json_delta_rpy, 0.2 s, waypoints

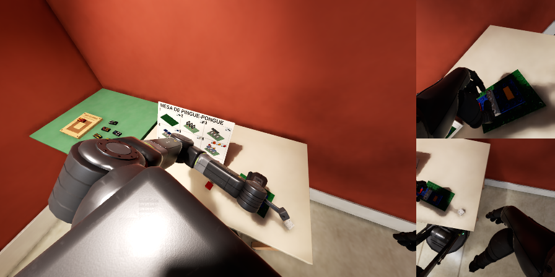R 332 -330 317, -57 29 -77, 81 8 -57, 96, tips 15 -12 123, 21 106 124, 4 106 125, -13 107 122, -28 104 102. L 332 15 101, 3 0 -100, -100 -6 -3, 11, tips 18 -29 107, 18 -65 108, 7 -44 74, -10 -40 65, -21 -39 59. Base. Head 40 52. Camera 48 45 724, 47 40 -79, 64 -77 0

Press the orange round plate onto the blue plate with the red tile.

{"right": {"position": {"x": 0.4, "y": 0.8, "z": -0.2}, "rotation": {"roll": -0.1, "pitch": -0.1, "yaw": 0.0}}, "left": {"position": {"x": -11.6, "y": 45.3, "z": -0.4}, "rotation": {"roll": 0.1, "pitch": 0.4, "yaw": 1.7}, "grip": 0.12, "thumb": {"thumb_x": 0.1, "thumb_y": 0.3, "thumb_z": -0.5}, "index": {"index_x": 0.5, "index_y": -0.2, "index_z": 0.2}, "middle": {"middle_x": 0.0, "middle_y": 0.0, "middle_z": 0.3}, "ring": {"ring_x": -0.1, "ring_y": 0.0, "ring_z": 0.2}, "little": {"little_x": 0.3, "little_y": -0.6, "little_z": -0.2}}, "base": {"forward": 0.0, "left": -0.1, "turn_left": 0.0}}
